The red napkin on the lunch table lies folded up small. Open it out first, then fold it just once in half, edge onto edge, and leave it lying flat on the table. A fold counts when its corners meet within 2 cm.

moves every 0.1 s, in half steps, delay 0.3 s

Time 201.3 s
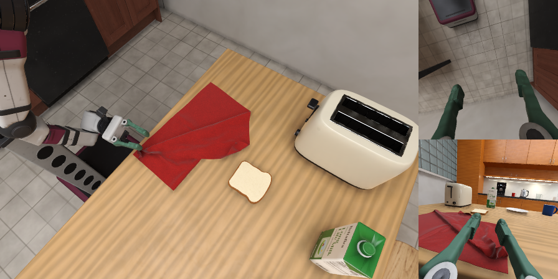C563 R449666333587482454457517412033e378629329 L392640515500600500419500558100e359604466

R522488503526522491500
R522490503526520491500
R522492503527520492500
R525492503528518491500
R532488506529516488500
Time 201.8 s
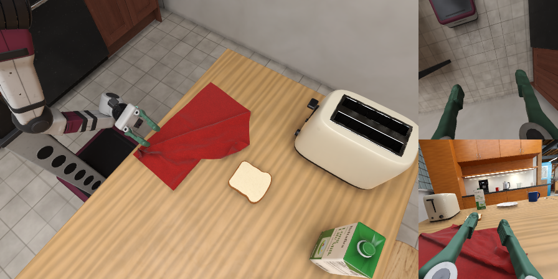C563 R456661334572487432442541430040e384634335 L391640515500600500419500558100e359604466

R538484506529516488500
R545482506529516488500
R549480505529514485500
R554480504530512487500
R558482503533510490500
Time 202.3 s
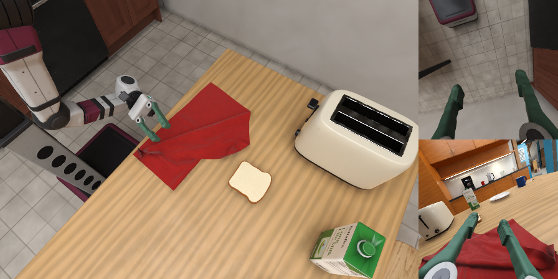C563 R464658335559501419437563455040e394637339 L391640515500600500419500558100e359604466

R562490498534506495500
R564502494533504500500
R563510490534504502500
R557514486534504502500
R555514486536504500500
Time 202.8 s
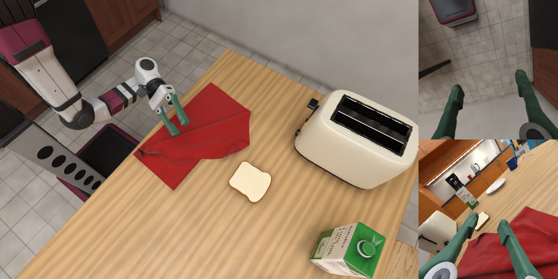C563 R482653335550523417440579486040e415637338 L391640515500600500419500558100e359604466

R552512488534506499500
R547508492534508499500
R542506496534510499500
R539504498534512499500
R536502500533512500500
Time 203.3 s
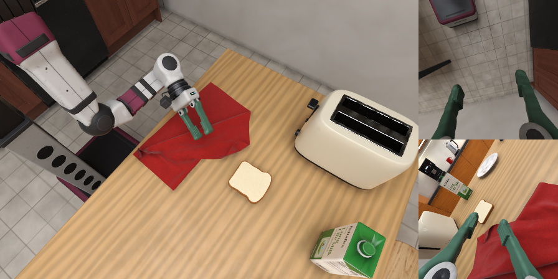C563 R496657332547547425440579512040e427632331 L391640515500600500419500558100e359604466

R531498504531512504500
R524498509532514509500
R515498513531514514500
R508498517527510519500
R500502520524506525500
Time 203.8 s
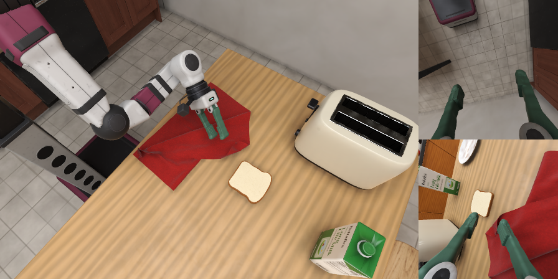C563 R507658332539569438443570543040e441623324 L391640515500600500419500558100e359604466

R499508521523502527500
R502516516524506525500
R510522510526510521500
R519524505528516517500
R526522501528520511500
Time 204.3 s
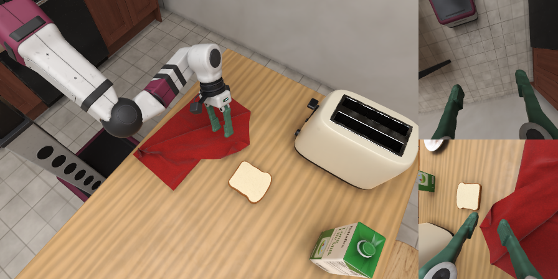C563 R509658336519587455437546562040e453611320 L391640515500600500419500558100e359604466

R527520499526522505500
R529518495526524501500
R531514494526524498500
R532512493524524495500
R532510493522526493500
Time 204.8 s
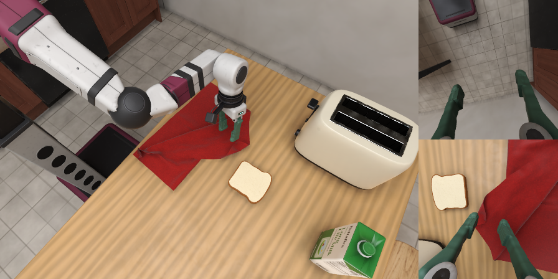C563 R514665337501597477444519580040e460603321 L392640515500600500419500558100e359604466

R531508491521524494500
R520504493512514496500
R506500498505506496500
hold
hold
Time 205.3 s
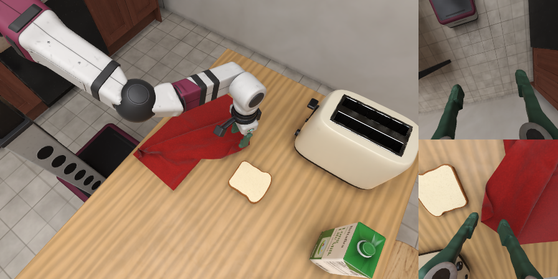C563 R523668335501600499465501594040e463599323 L391640515500600500419500558100e359604466

R498524504499496498493
R496548508500494497500
R494554512502496496500
R496550511501496494500
R496538508
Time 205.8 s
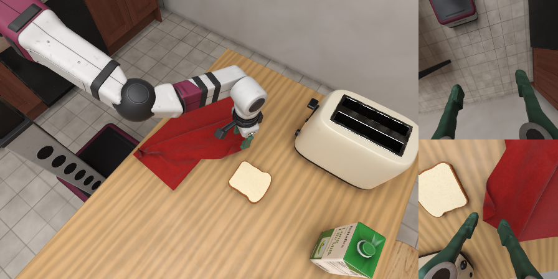C563 R524670335503600501467500594040e463600323 L391640515500600500419500558100e359604466

R497522502
R499510498
hold
R500500500
R500500500500500500467
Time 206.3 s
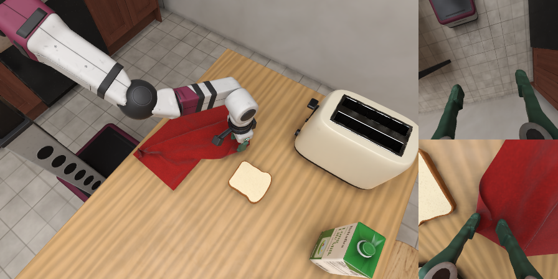C563 R523682337506600502464500593033e461607329 L391640515500600500419500558100e359604466

hold
hold
hold
hold
hold
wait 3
